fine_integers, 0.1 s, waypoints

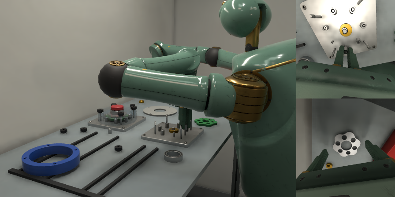R 675 -412 864, 0 0 -100, -87 -49 0, 104. L 346 62 869, 0 0 -100, -50 -87 0, 12. Base. Camera 5 981 1195, 45 -86 -24, -89 -46 0
67529,-41186,86351,27096,-15869,-40,10402,34600,6178,86931,-30317,8052,-9,1190,0,0,0

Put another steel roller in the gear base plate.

67549,-41156,86410,27097,-15867,-41,10402,34467,6237,86112,-30317,8051,-3,0,19,0,0
